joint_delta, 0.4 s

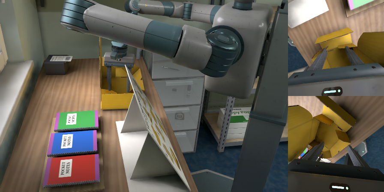R joints 78 44 -74 97 -75 85 -98, 589 -165 925, -17 42 -89, -53 -80 -28, 95. L joints 105 20 -119 114 -87 63 23, 521 62 859, 2 0 -100, 92 40 2, 74. Torso joints 659. Base. Camera -84 1063 1492, 37 -78 -50, -90 -44 3

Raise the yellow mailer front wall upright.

R479500547430523524174513 L492502499493508498488500 B500500500
